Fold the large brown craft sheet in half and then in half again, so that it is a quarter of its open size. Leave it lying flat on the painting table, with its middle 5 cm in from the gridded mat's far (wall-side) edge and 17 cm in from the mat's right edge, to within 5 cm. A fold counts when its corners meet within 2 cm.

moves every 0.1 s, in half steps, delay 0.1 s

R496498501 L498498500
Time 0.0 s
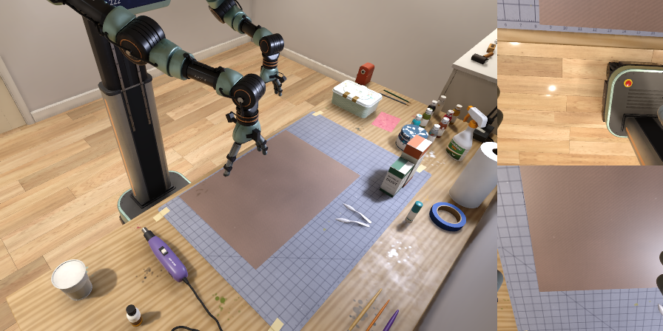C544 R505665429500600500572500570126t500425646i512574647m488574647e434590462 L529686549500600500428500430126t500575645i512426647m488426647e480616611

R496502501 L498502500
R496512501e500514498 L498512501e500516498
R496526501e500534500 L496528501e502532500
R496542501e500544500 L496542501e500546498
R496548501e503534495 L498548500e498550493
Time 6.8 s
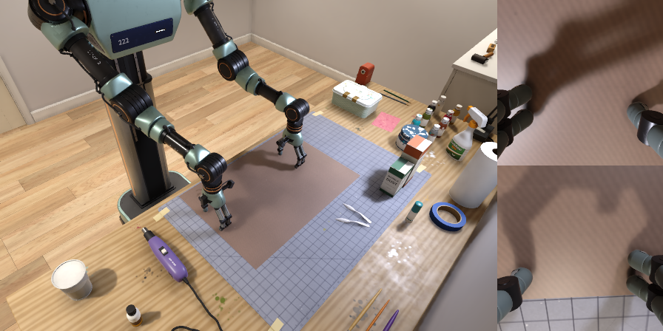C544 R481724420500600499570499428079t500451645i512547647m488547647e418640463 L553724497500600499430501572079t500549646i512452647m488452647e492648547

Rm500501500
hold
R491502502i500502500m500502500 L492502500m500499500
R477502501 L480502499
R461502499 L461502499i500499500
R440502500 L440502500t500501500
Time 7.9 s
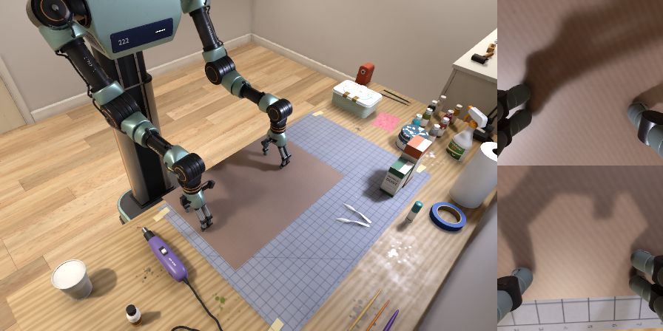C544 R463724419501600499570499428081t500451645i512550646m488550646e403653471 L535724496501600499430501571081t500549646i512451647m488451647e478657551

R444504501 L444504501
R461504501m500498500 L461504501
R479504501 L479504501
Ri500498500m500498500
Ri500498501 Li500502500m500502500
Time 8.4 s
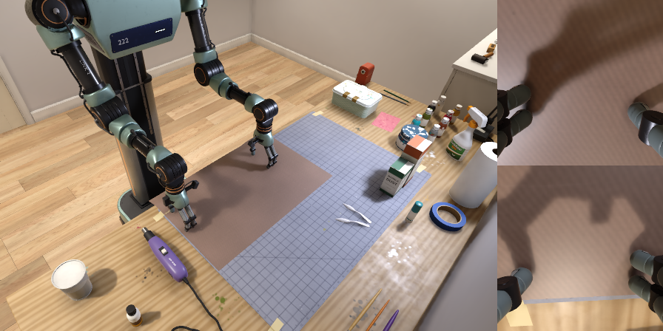C544 R452724419501600499570499428081t500451645i512549646m488549646e394657473 L524724496501600499430501571081t500549645i512451646m488451646e468659553

Rm500497501
R496494501t500506500i500492500m500492500 L495494503t500494500i500508500m500507500
R496472501t500511500i500487500m500487500 L495472503t500488500i500513500m500513500
R495458505500500498500t500511500m500488500 L497456505499500498500i500512500m500512500
R488464514496500491500t500508500i500488500m500489500 L494464517496500491500t500492500i500511500m500512500
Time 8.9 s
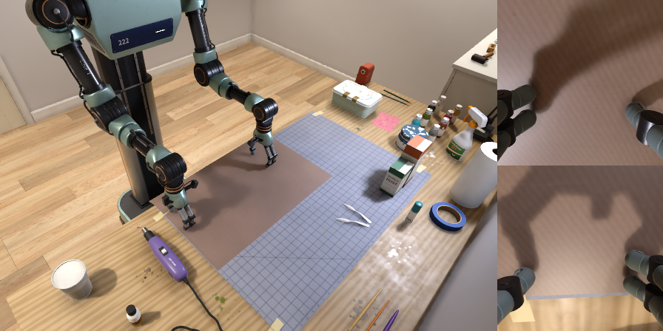C544 R451722419500600500570500428070t500455645i512543646m488542646e393658474 L523722496500600500430500571070t500545646i512458646m488457646e468660553

R480478522494500484500t500505500i500495500m500495500 L489478528494500484500t500496500i500505500m500505500
R477484525492500482500t500504500i500495500m500495500 L488484532492500482500t500496500i500505500m500505500
R478486523490498481500t500505500 L488486530490500481500t500495500
R479488519490498481500t500503500i500497500 L491488529492498482500t500497500
R478488523491498479500t500516496i500487497m500488497 L490490533491498479500t500484497i500512498m500512498
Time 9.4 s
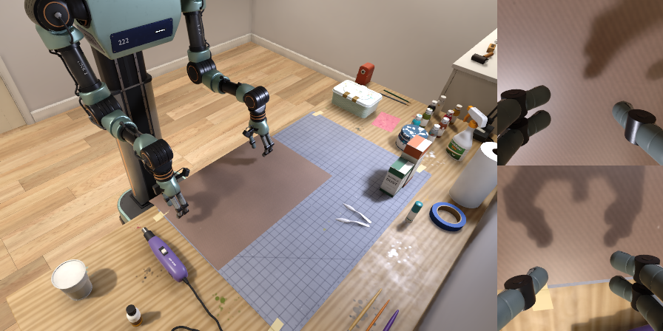C544 R447716423513599494569486429050t500465645i512532647m488532647e384661484 L522716502513599494431514571050t500535646i512468646m488468646e458662562

R470488532488498472500t500503500i500498500m500497500 L487488544486498472500t500497500i500502500m500502500
R459486541483498467500t500499500i500502500m500502500 L482486555483496467500t500501500i500499500m500499500
R454486546481496467500 L478486563482496465500t500506501
R455490549483496467500t500496501 L480490563483496467500
R458496545483494469500 L483496562483496469500
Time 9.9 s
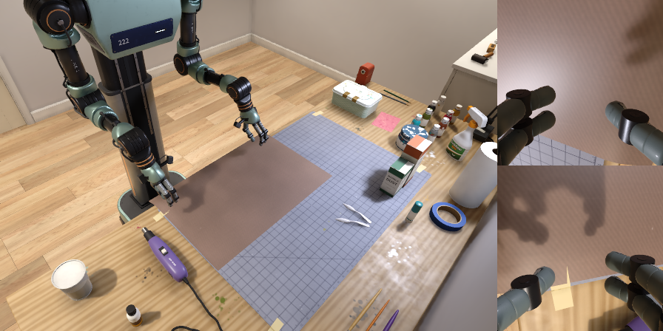C544 R439713432537591482564461434043t500469645i512530646m488529646e363662500 L519713513537591482436539566043t500531645i512471646m488471646e441662580

R458502543482494471500 L485500560482494471500
R458504543482494471500 L485504562482494471500
R458504545484494473500 L487504563484494473500
R457506547484494473500 L485504562485494476500
R462506544483496475500 L488506559487494478500
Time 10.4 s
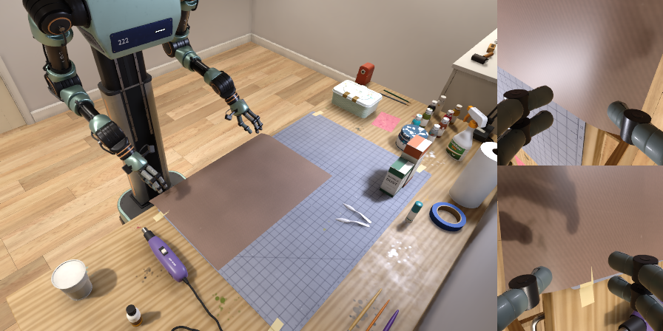C544 R429712443560575472554436445046t500468646i512531646m488531646e340653515 L515712529560575472446564555045t500532645i512470646m488470646e427652603

R463508540485496478500 L489508555487496478500
R467510535487496478500 L490510549486496480500
R473512524488496483500 L491510537488496483500
R482512516489498487500 L492510525489496487500
R488512514490498489500 L493510519490498489500
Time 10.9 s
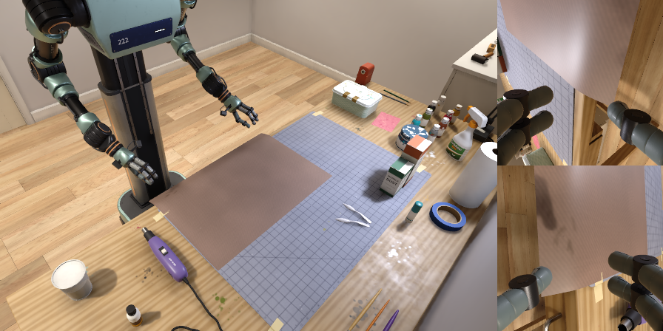C544 R420714453575557466542420456046t500468646i512531646m488531646e327643522 L513714543574559466457579544045t500532645i512470646m488470646e423643615

R488512514490498489500 L494510517490498489500
R489510512490498489500 L496510517490498489500
R491520510490500491500 L494520515490498489500
R494530507492500492500 L493532511490500489500
R497538503494500492500 L495540505492500492500
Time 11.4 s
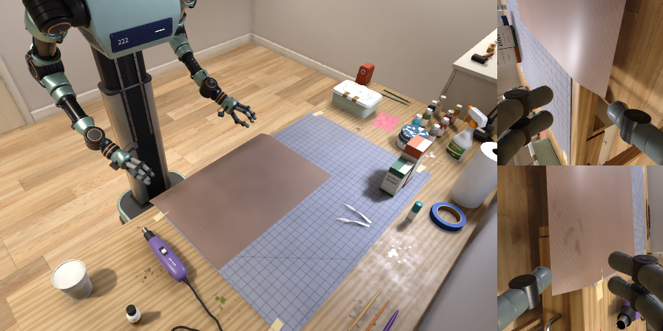C544 R417718457580547462535413464046t500468646i512531646m488531646e326642523 L511717548579548463465586536045t500532645i512470646m488470646e422641616

R498546501494500492500 L497548503492500492500
R498550501493500494500 L498552501492500492500
R498546500493500494500 L498548500493500494500
R500534500495500497500 L499534498495500497500
R500518500 L499518498
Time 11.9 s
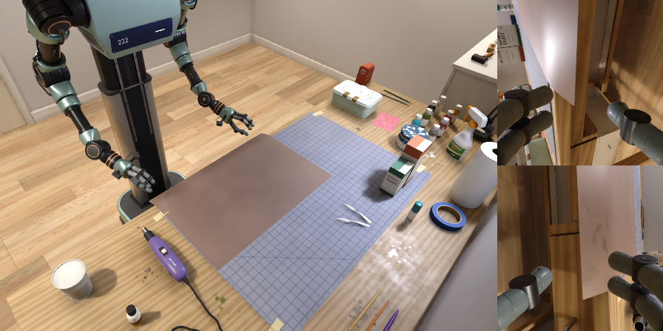C544 R416730457582540460529409470046t500468646i512531646m488531646e332647519 L510730549582540460471591530045t500532645i512470646m488470646e424647609

L500506500
R500500500500500500500
hold
hold
hold
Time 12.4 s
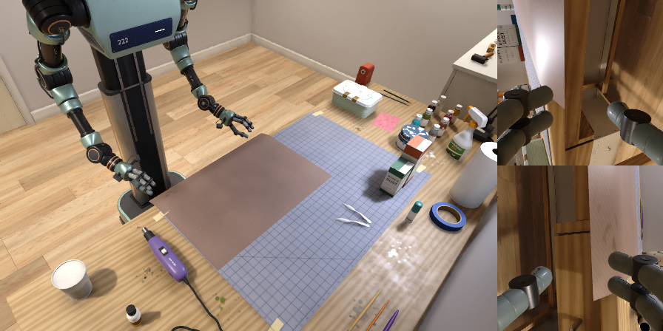C544 R416732457583539459528409471046t500468646i512531646m488531646e333648518 L510732549583539459472591529045t500532645i512470646m488470646e425648608

hold
R500500498 L500500498
R503502497 L502502499
hold
L500500498
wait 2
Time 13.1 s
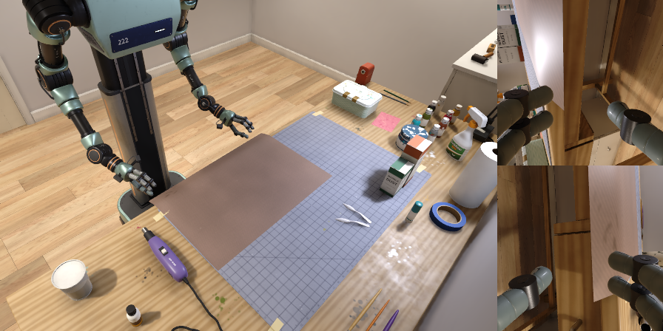C544 R417732457583539459528409471046t500468646i512531646m488531646e333649518 L510732548583539459472591529045t500532645i512470646m488470646e426648607

R514500487495500495500 L516500485495500495500
R529502474490500489500 L530502470490500489500
R537502466492500492500 L536502462492500492500
R535502465 L534502463
R528500472 L528500472
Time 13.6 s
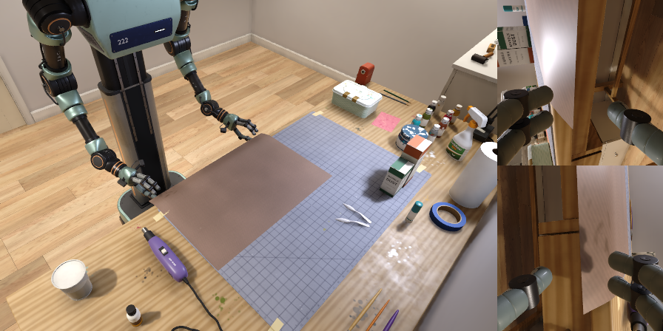C544 R422733452584532457523406475046t500468646i512531646m488531646e338652514 L516733542584532457476594524045t500532645i512470646m488470646e429652603

R522498477 L522498479
R514498487 L514498487
R508500492 L508500492
L503500497
hold
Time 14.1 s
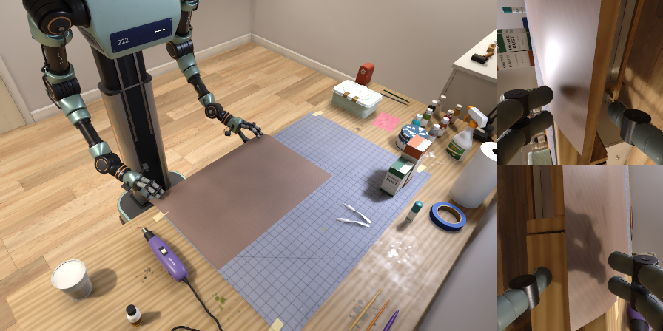C544 R427733447584532457524406475046t500468646i512531646m488531646e341655511 L520733538584532457476594524045t500532645i512470646m488470646e432655600

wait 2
R500496500t500504500i500497501m500497501 L500496500t500496500i500503500m500503500
R500494500t500505500i500496501m500496501 L500494500t500495500i500504500m500504500
R500492500t500505500i500496500m500495500 L500492500
R500492500t500505500i500495500m500494500 L500492500t500495500i500504500m500504500
R500492500t500505500i500494500m500494500 L500492500t500496500i500504500m500504500
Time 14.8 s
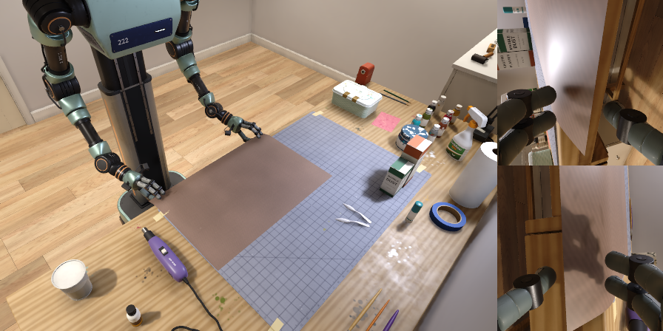C544 R427732447584533457524406475039t500472646i512528647m488528647e340654511 L520732538584532457476594524038t500528645i512473646m488473646e432654600

R498494500t500505500m500495500 L500494500t500496500i500504500m500504500
R500494500t500505500i500495500m500495500 L500494500t500496500i500504500m500504500
R500494500t500505500i500494500m500494500 L500494500t500496500i500504500m500504500
R500492500t500505500 L500492500t500496500i500504500m500504500
R500492500t500505500i500495500m500494500 L500492500t500496500i500504500m500504500
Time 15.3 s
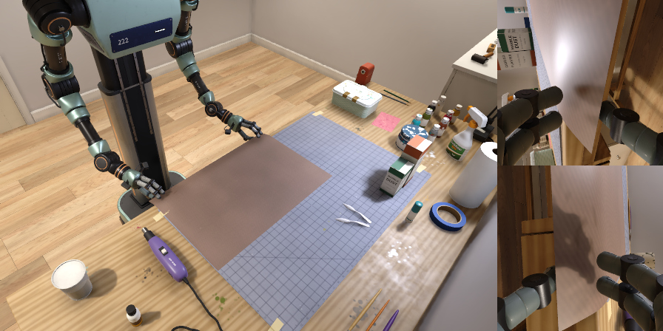C544 R427730447584532457524406475025t500479646i512521647m488520647e340654512 L520730538584532457476594524026t500522645i512478646m488478646e432654601

R500494500t500505500i500494500m500494500 L500492500t500496500i500504500m500504500
R500494500t500505500i500494500m500494500 L500494500t500496500i500504500m500504500
R500492500t500505500i500494500m500494500 L500494500t500496500i500504500m500504500
R500492500t500505500i500494500m500494500 L500492500t500496500i500504500m500504500
R500494500t500505500i500494500m500494500 L498492500t500496500i500504500m500504500
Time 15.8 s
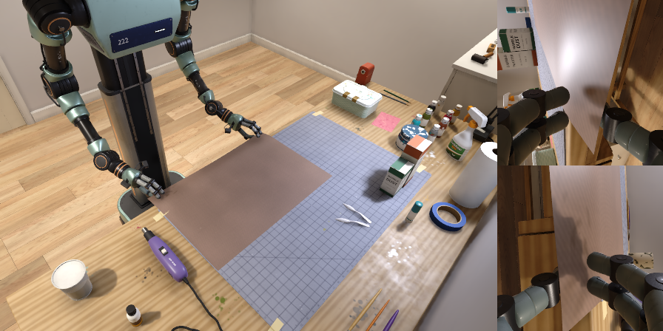C544 R427729447584532457524406475009t500486646i512513647m488512647e339653513 L520729538584532457476594524015t500516645i512484646m488484646e431653602

R500494500t500505500i500494500m500494500 L498494500t500496500i500504500m500504500
R500492500t500505500i500494500m500494500 L500494500t500496500i500504500m500504500
R500492500t500505500i500494500m500493500 L500492500t500496500i500504500m500504500
R500494500t500506499i500493499m500492499 L500492500t500496500i500504500m500504500
R500494500t500505498i500495498m500494498 L500494500t500496500i500504500m500504500
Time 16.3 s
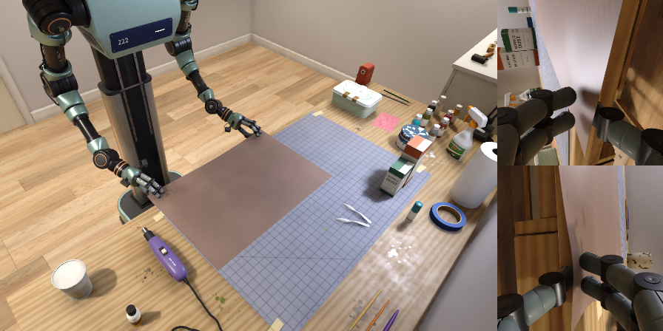C544 R427727447584532457524406475000t500490647i512507648m488507648e338653513 L520727538584532457476594524004t500510645i512489646m488489646e430653603

Rt500507497i500494497m500493497 Lt500496500i500504500m500504500
Lt500496500i500504500m500504500
Lt500495500i500505500m500505500
L500498500t500496500i500506500m500506500
Ri500494498m500493497 L500498500502500500500t500499499i500507499m500507499
R500496500507500506500t500508497m500492497 L502494500507500506500t500496498i500506498m500506498
